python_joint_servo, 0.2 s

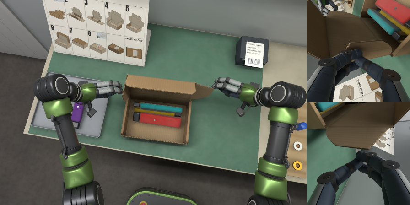R joints 0 32 75 25 -97 -66, 708 -53 956, 29 87 -40, 13 38 91, 0, tips 0 -2 144, 12 4 146, -12 4 146. L joints 26 24 91 27 -112 -78, 622 292 963, 41 -81 -43, -20 38 -90, 0, tips 0 2 144, 12 -2 146, -12 -4 145. Torso joints 604. Base. Camera 391 128 1760, 25 4 -97, 19 -98 1
right.servo_j([-0.001, 0.560, 1.310, 0.436, -1.699, -1.159])
right.gripper.move(0.000)
right.move_thumb(0.000, -0.002, 0.144)
right.move_index(0.012, 0.004, 0.146)
right.move_middle(-0.012, 0.004, 0.146)
left.servo_j([0.453, 0.413, 1.581, 0.469, -1.948, -1.367])
left.gripper.move(0.000)
left.move_thumb(0.000, 0.002, 0.144)
left.move_index(0.012, -0.002, 0.146)
left.move_middle(-0.012, -0.004, 0.145)
torso.move(0.604)
base.move(0.000, 0.000, 0.000)

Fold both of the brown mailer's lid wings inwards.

right.servo_j([-0.023, 0.563, 1.305, 0.414, -1.700, -1.129])
right.move_thumb(0.000, 0.006, 0.139)
right.move_index(0.012, -0.005, 0.142)
right.move_middle(-0.012, -0.002, 0.143)
left.servo_j([0.452, 0.413, 1.581, 0.469, -1.948, -1.366])
left.move_thumb(0.000, -0.010, 0.137)
left.move_index(0.012, 0.009, 0.140)
left.move_middle(-0.012, 0.004, 0.141)
